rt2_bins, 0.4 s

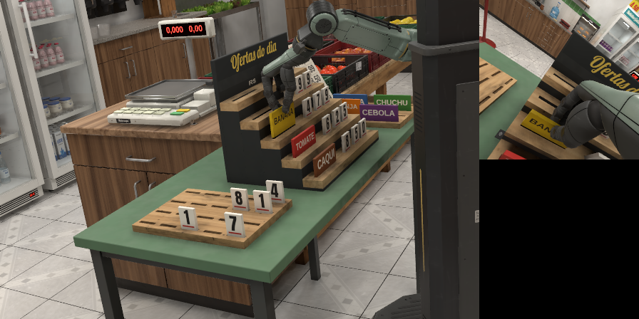R 121 416 980, 1 4 -100, 66 75 4, 3, tips 19 44 149, 31 64 150, 8 67 149, -13 52 67. Base. Camera -1482 641 1391, 95 -6 -32, -10 -99 -13

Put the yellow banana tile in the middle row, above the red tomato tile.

0 129 127 128 126 128 128 255 128 128 128 128 128 128 128 128 128 128 128 128 128 128 128
